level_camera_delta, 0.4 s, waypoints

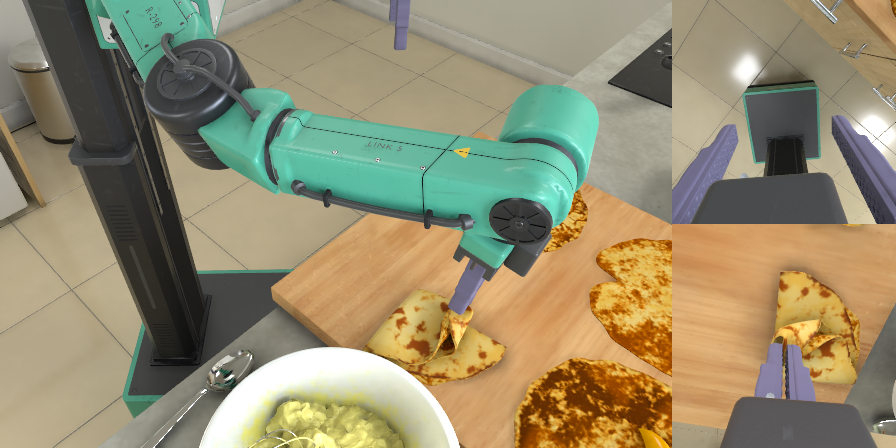R 127 494 381, -12 99 11, -62 2 -79, 3. L 88 414 834, 0 100 0, 1 0 -100, 80. Camera 583, -1 71 71, 100 1 0

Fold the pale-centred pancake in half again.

R507516494502500506498 L500500500
